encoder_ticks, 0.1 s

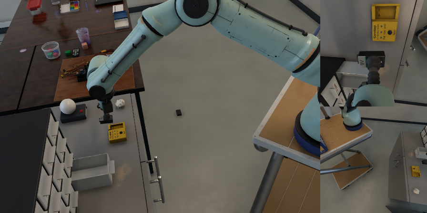R joints 75 57 18 79 -20 40 -110, 500 -712 132, 8 -9 -99, -85 52 -11, 0. Camera 981 -50 858, -57 -49 -66, -58 81 -9
2907,2699,2251,2943,1822,2508,793,0

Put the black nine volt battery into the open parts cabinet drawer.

2871,2698,2250,2934,1825,2536,825,0
